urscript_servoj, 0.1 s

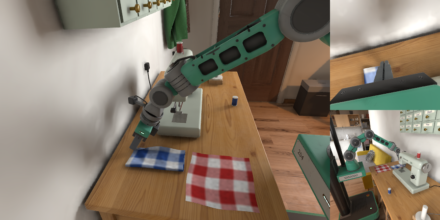R joints 7 35 19 76 -3 21 -4, 734 -62 28, 50 -1 -87, -2 -100 0, 2. Torso joints 431. Camera 487 441 511, 19 -83 -52, -98 -19 -6
servoj([0.1172, 0.6107, 0.3230, 1.3250, -0.0526, 0.3620, -0.0672])
rq_move(251)
set_torso([0.431])

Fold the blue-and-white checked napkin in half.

servoj([0.1181, 0.6402, 0.3200, 1.2982, -0.0522, 0.3621, -0.0671])
rq_move(219)
